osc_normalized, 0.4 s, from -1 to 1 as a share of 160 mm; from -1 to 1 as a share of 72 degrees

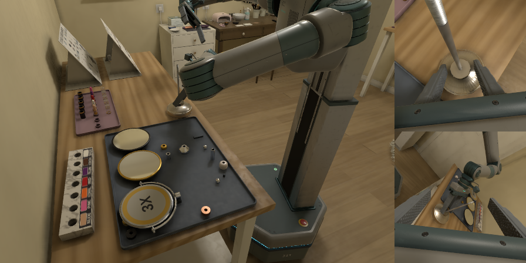R 435 -334 307, -10 94 -33, 61 32 72, 128. L 530 -105 60, 49 -30 -82, -52 -85 0, 60. Base. Camera 561 920 614, -9 -81 -58, -99 11 0

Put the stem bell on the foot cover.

[0.000, 0.000, 0.000, 0.000, 0.000, 0.000, -1.00, -0.195, 0.338, 0.166, -0.001, 0.000, 0.013, 0.07, 0.000, 0.000, 0.000]
